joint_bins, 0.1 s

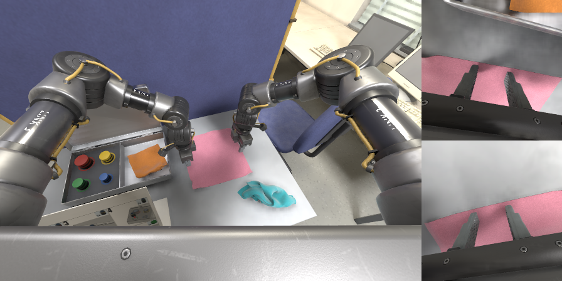R joints 89 11 -126 86 -54 1 59, 526 -134 24, 0 -1 -100, -96 -29 0, 46. L joints 87 10 -122 100 -58 -8 105, 455 106 23, 0 1 -100, 96 29 1, 46. Torso joints 787. Base. Head 0 56. Camera 121 0 670, 56 0 -83, 0 -100 0

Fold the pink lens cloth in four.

127 127 128 126 128 128 127 113 127 128 128 127 129 127 128 110 128 128 128 128 128 128
